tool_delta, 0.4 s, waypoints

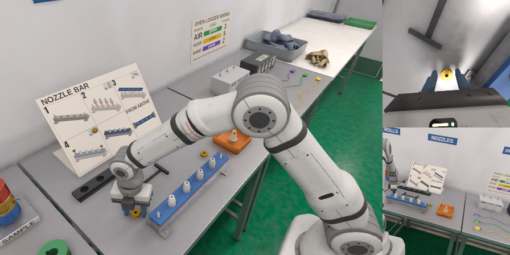R -145 702 461, 1 100 1, 99 -1 -10, 44. Base. Camera 716, 3 61 79, 100 -4 0

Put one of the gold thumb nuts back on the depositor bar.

R500500500501500500475 B500500500
